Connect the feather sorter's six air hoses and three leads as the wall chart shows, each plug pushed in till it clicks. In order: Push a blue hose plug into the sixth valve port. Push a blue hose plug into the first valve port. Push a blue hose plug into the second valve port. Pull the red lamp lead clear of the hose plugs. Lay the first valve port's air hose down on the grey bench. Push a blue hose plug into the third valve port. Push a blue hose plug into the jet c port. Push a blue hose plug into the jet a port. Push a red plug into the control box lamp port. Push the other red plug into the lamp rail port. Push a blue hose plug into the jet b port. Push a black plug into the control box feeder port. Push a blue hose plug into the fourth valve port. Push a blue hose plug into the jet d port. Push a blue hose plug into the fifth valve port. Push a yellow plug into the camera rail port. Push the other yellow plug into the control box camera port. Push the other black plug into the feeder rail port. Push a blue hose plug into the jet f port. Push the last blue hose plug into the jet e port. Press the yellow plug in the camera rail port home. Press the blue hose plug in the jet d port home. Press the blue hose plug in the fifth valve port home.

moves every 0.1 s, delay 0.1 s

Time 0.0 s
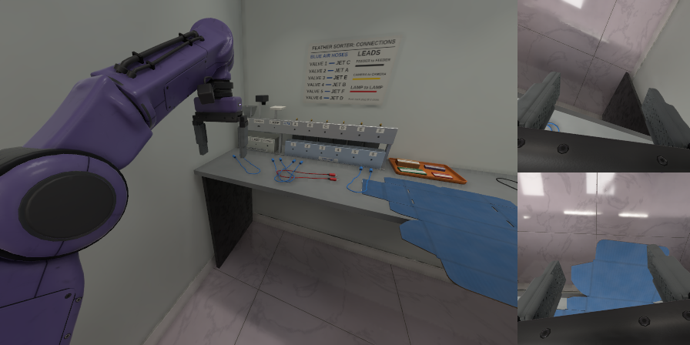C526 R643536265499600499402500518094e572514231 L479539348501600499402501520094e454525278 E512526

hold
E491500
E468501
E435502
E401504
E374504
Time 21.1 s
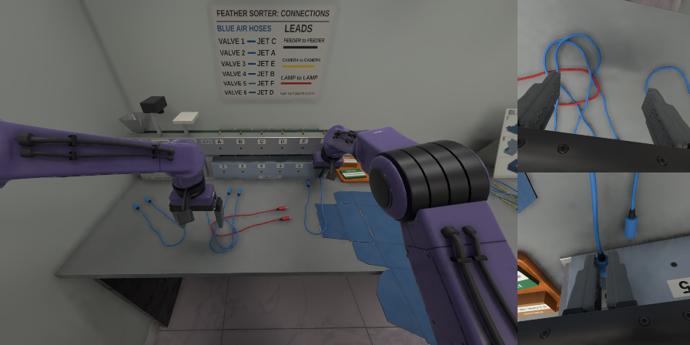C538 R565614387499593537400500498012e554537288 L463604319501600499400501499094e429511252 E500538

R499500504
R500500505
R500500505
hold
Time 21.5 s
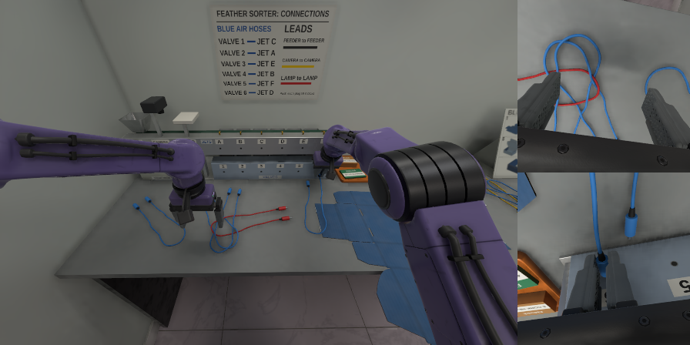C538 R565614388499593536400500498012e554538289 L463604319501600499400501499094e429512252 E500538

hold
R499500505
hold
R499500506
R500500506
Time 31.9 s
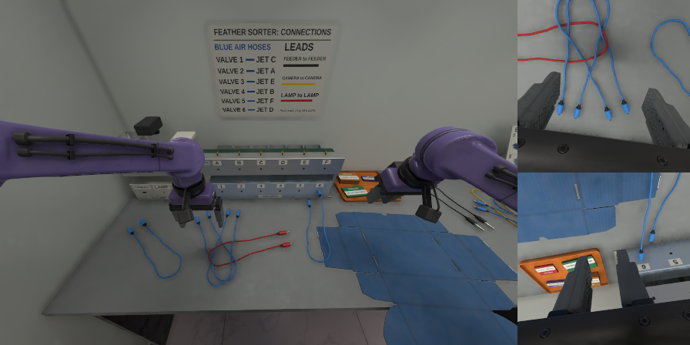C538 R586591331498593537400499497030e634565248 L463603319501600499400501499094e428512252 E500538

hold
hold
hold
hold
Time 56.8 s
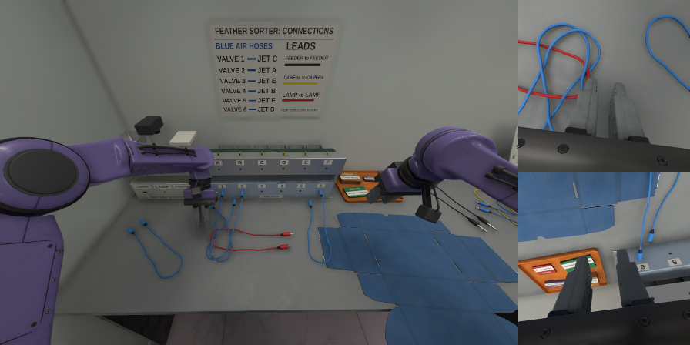C538 R586591331499593536400499497030e634565246 L456624329502587451400502498018e430536285 E500538

L507505495
L509506494
L509507494
L508507494
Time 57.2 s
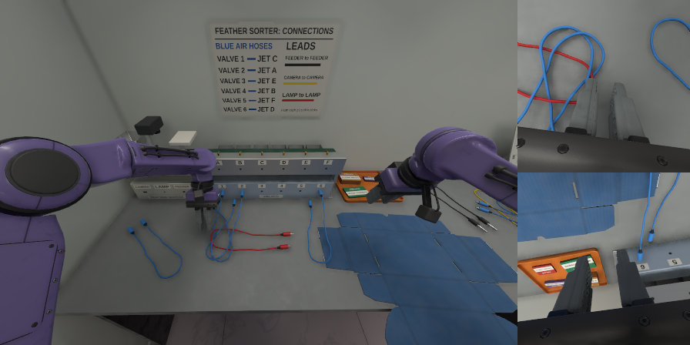C538 R586591331499593536400500497030e634565246 L459625328502587451400502498018e431536285 E500538

L506506495
L505504496501500500500
hold
hold
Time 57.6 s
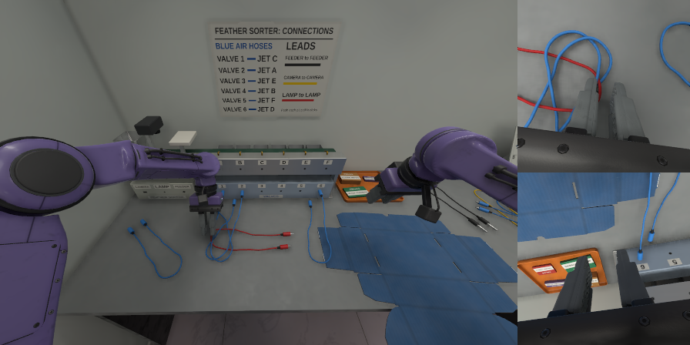C538 R586591331499593536400500497030e634565246 L461628326502587452400501498018e432536285 E500538

hold
hold
L500501501500500500503
L500502501500500500494
L500504501
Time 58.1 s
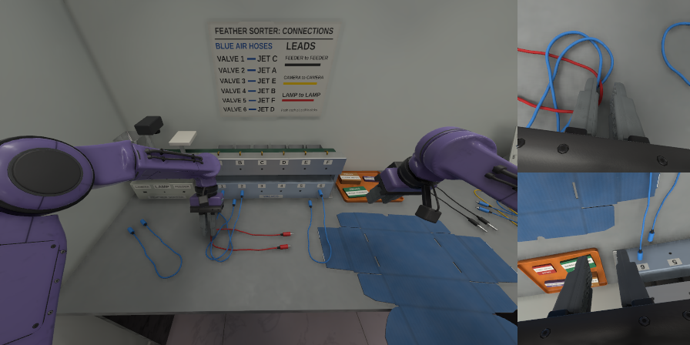C538 R586591331499593536400500497030e634565246 L461628326502588452400501498020e432536285 E500538

L500506501500500500494
L500509501
L500510501
L500510501
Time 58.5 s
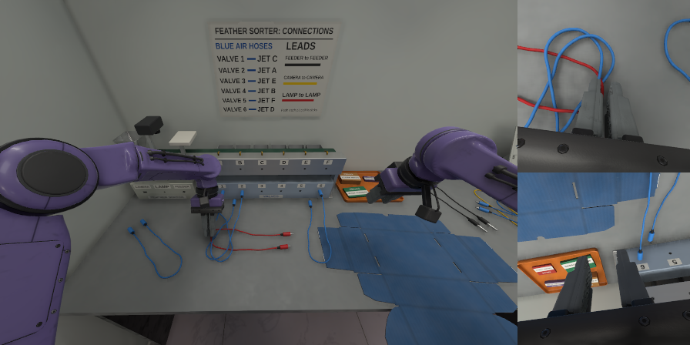C538 R586591331499593536400500497030e634565246 L461630326502588452400501498010e432537286 E500538

L500510500
L500509500
L500508499
L500506500
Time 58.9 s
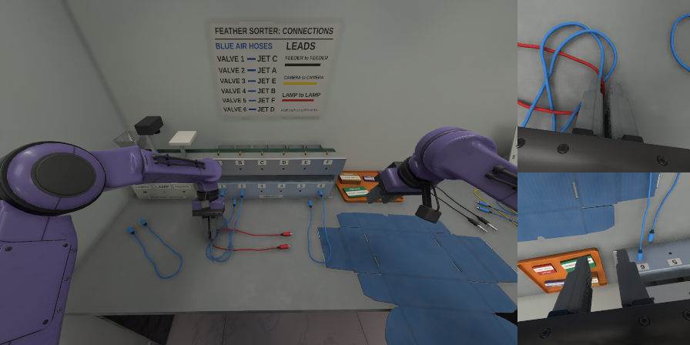C538 R586591331499593536400499497030e634565246 L461634326502588452400501498010e433539287 E500538

L500504500
L500503500
hold
hold
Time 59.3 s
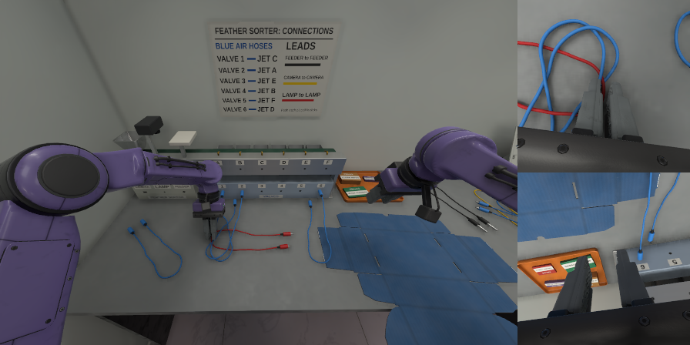C538 R586591331499593536400499497030e634565246 L462635327502588452400501498010e433539288 E500538

hold
L499500499500500500490
hold
hold
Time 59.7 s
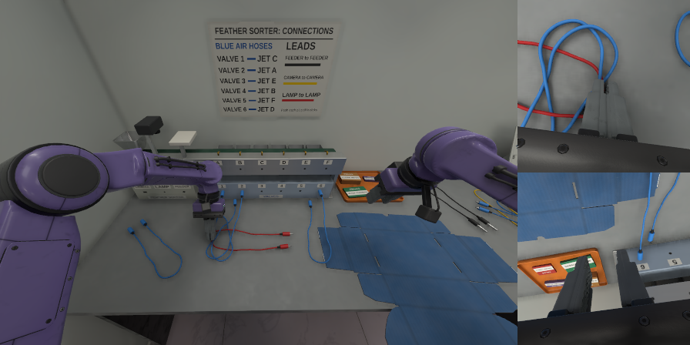C538 R586591331499593536400499497030e634565246 L461635327502588452400501498003e433540288 E500538

hold
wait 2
L499498499
L498497499
L495495499
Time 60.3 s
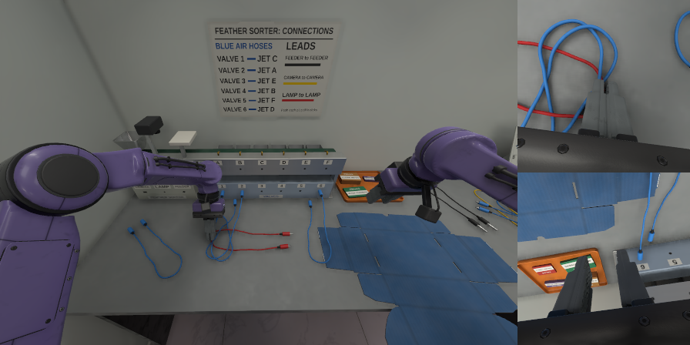C538 R586591331499593536400499497030e634565246 L461635326502588452400501498003e433539288 E500538

L493494499
L490493499
L488495498
L486496498
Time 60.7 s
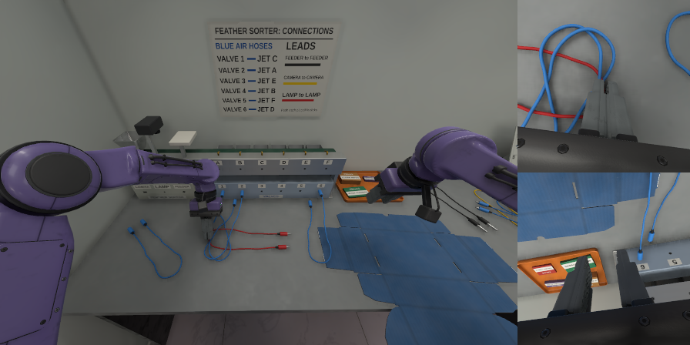C538 R586591331498593536400499497030e634565246 L459633326502588452400502498003e431538287 E500538

L486498497
L487498498
L489499498
L492499498
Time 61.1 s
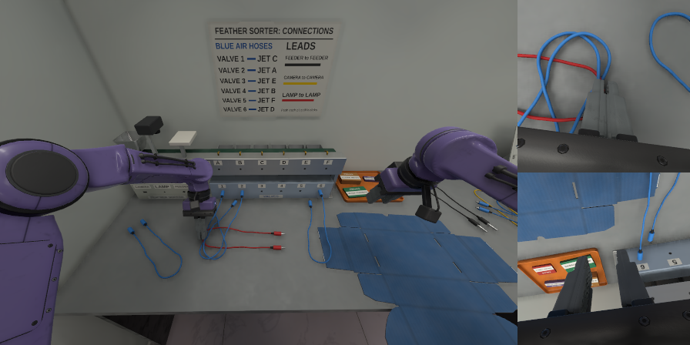C538 R586591331499593536400499497030e634565246 L454632325502588452400502498003e428537285 E500538

L494499499
hold
hold
hold
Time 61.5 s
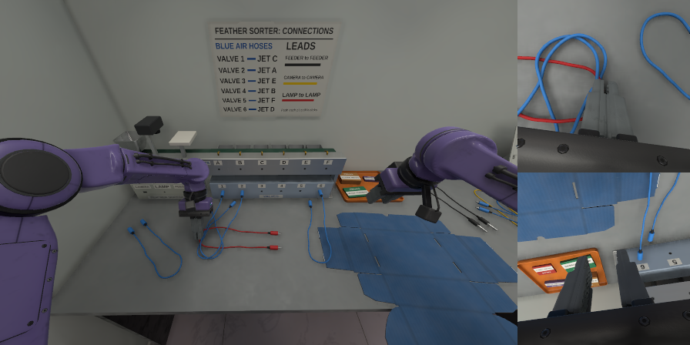C538 R586591331499593536400499497030e634565246 L452632325502588452400501498003e427536284 E500538

L500497499
L501493499
L501487498501500500500e496493493
L502483498502501500500
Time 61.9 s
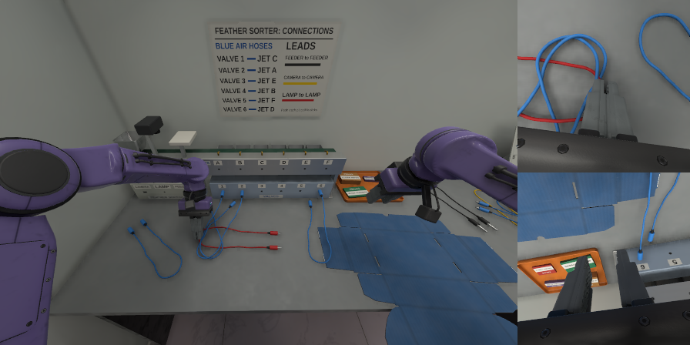C538 R586591331499593536400499497030e634565246 L452631325502588452400501498003e427536284 E500538

L502480497503501500500
L502478497504500500500
L503477497504500500500
L503477497504500500500
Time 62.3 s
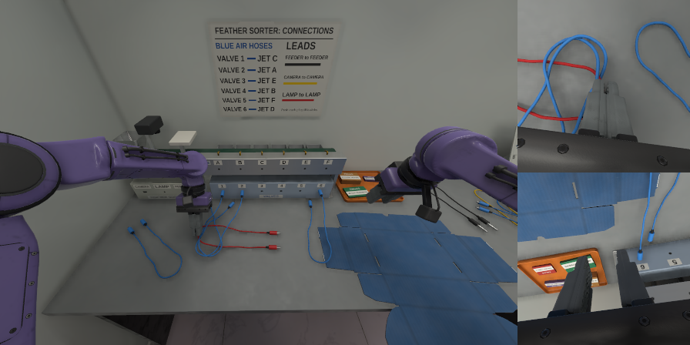C538 R586591331499593536400499497030e634565246 L453624324502590456400501499003e426531280 E500538

L504477497504500500500
L505477497504500500500
L505477498505500501500
L505477498505500501500
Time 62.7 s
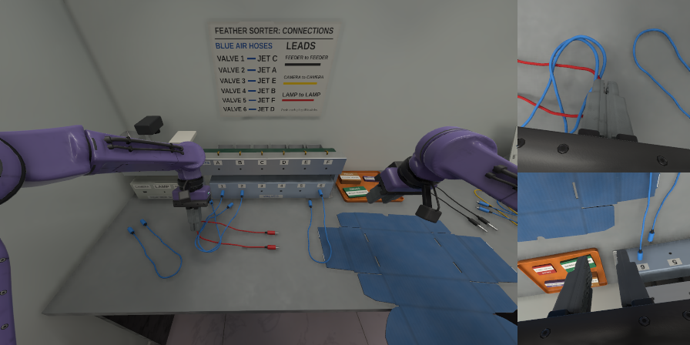C538 R586591331499593536400500497030e634565246 L454616323502592461400501498003e426525274 E500538

L505477498505500500500
L506477497505500500500e496489484
L506477498506500500500
L505477499506500500500
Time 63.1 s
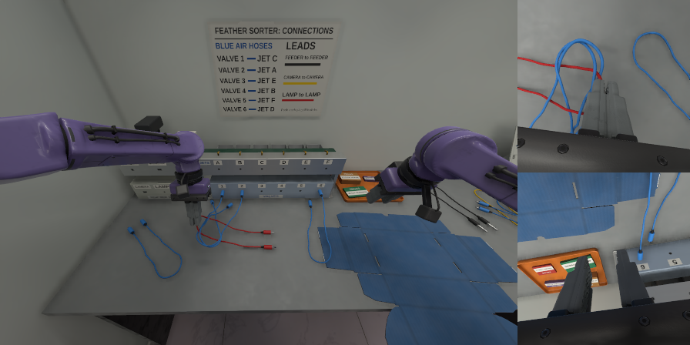C538 R586591331498593536400499497030e634565246 L456607322501594467400501499003e426521268 E500538

L506478499506500500500
L507478499506500500500
L507480500506500500500
L506482500505500500500
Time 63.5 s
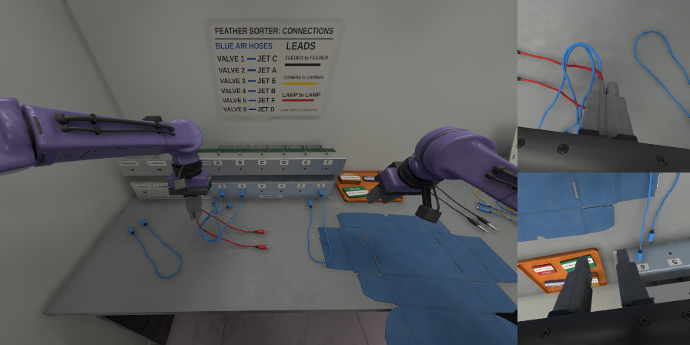C538 R586591331499593536400500497030e634565246 L458599322501597475400501499003e426517262 E500538

L504487500504500500500
L502491500
L501496500
hold
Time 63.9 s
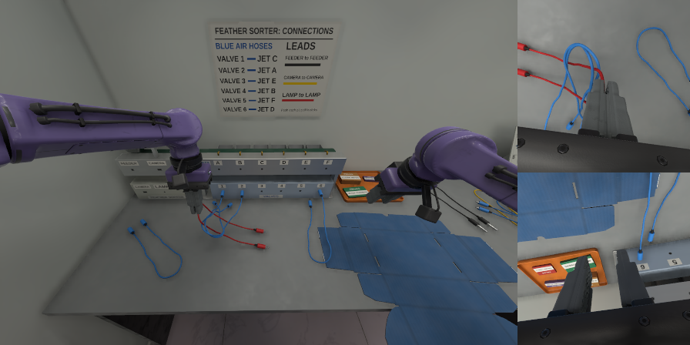C538 R586591331499593536400499497030e634565246 L460594322501598480400501499003e426515259 E500538

hold
L500500500501500500500
hold
hold
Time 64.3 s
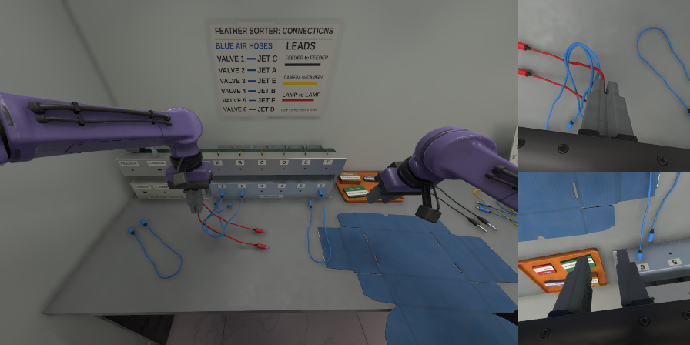C538 R586591331499593536400500497030e634565246 L460593322501598480400501499003e426515258 E500538

hold
R500499500 L500498500
R500494500e500494500 L500494500e499495500
R500487500e500487500 L500487500e499488501
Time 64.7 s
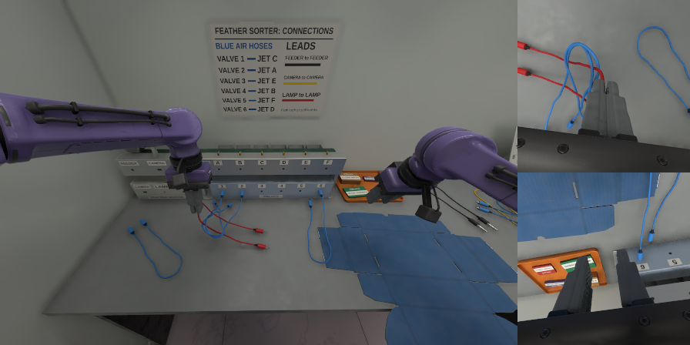C538 R586591331499593536400499497030e634565246 L460593322501598481400501499003e426515258 E500538

R500480500e500480500 L500480499e499480501
R500474500e500475500 L500474499e500476500
R500470499e499473501 L500470499e501474498
R500471499e499474501 L500471500e501475499
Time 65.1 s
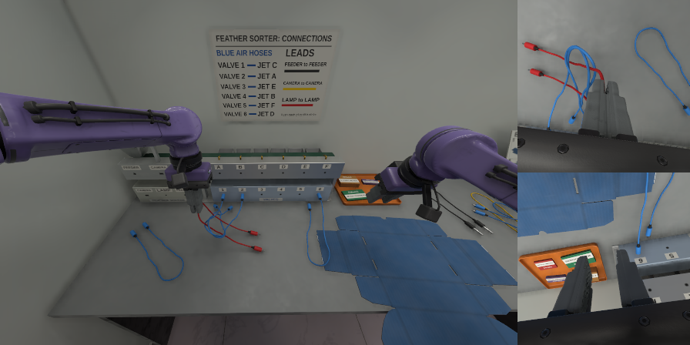C538 R586591331498593536400499497030e634564246 L460593322501598481400501499003e426515258 E500538

R499474500e500475501 L499474500e501476500
R499476500e500476500 L500476500e500476501
R500476500e500475500 L500476500e500476501
R500476500e500476500 L500475500e500476501
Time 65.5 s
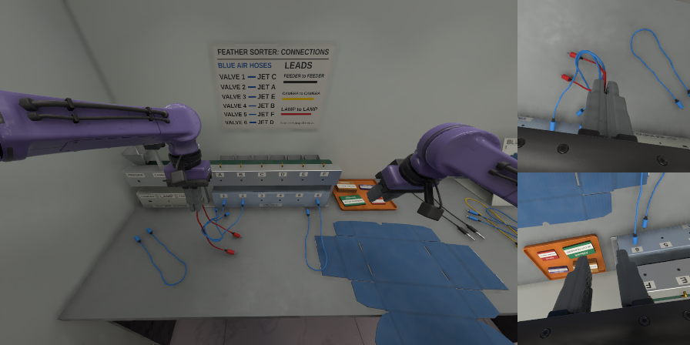C538 R586589331499593536400500497030e634564247 L460591322501598481400501499003e426514258 E500538

R500476500e500476500 L500475500e500476500
R500476500e500476500 L500476500e500476500
R500476500e500476500 L500476500e500476500
R500476500e500476500 L500477500e500476500
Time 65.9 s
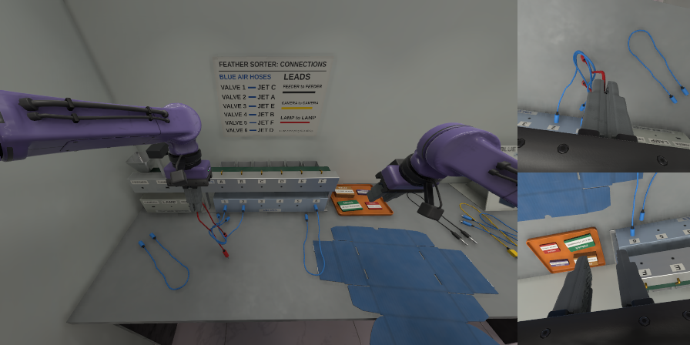C538 R586589331499593536400500497030e634564247 L460591322501598481400501499003e426515258 E500538

R500476500e500476500 L500476500e500476500
R500477500e500476500 L500477499e500476501
R500481500e501478499 L500480499e500476502
R500487499e501484499 L500487500e500482502
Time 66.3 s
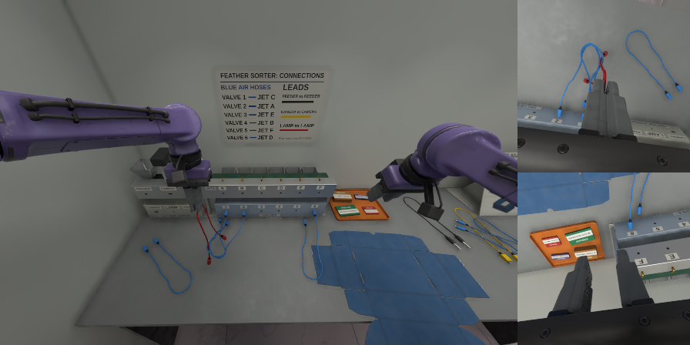C538 R586589331499593536400500497030e634564247 L460591322501598481400501499003e426515258 E500538

hold
hold
hold
hold
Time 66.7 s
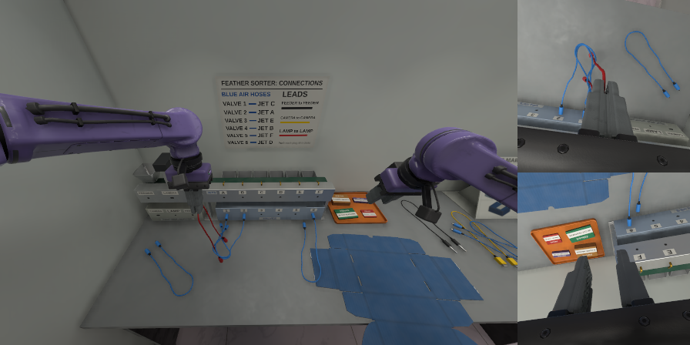C538 R586591330499593536400499497030e634565246 L460593322501598481400501499003e426515258 E500538

hold
hold
hold
R500498500 L500498500
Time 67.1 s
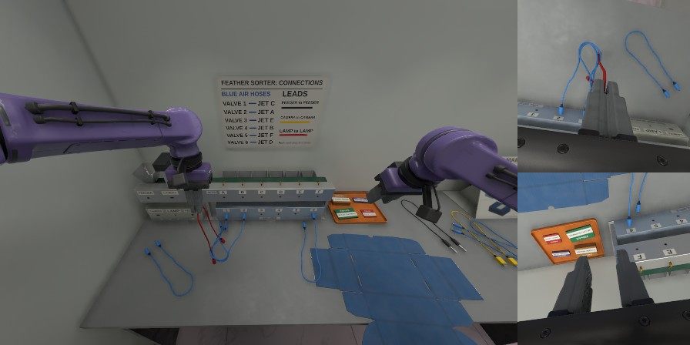C538 R586591330499593536400499497030e634565246 L460593322501598481400501499003e426515258 E500538

R500493500e500492500 L500492500e500492500
R500484500e500483500 L500483499e500483500
R499475500e500475501 L499475499e500476500
R499469499e499473501 L499470499e500474499
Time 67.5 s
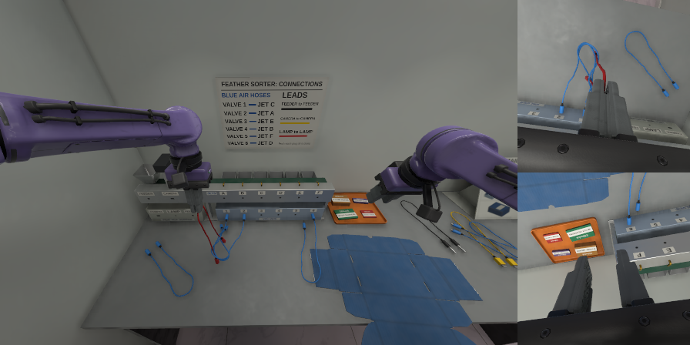C538 R586591330499593536400499497030e634564246 L460593322501598481400501499003e426515258 E500538

R500470499e499473501 L499470500e500475499
R500473500e500475500 L500472500e501475500
R500476500e500475500 L500475500e501475500
R500476500e500475500 L501475500e501475500
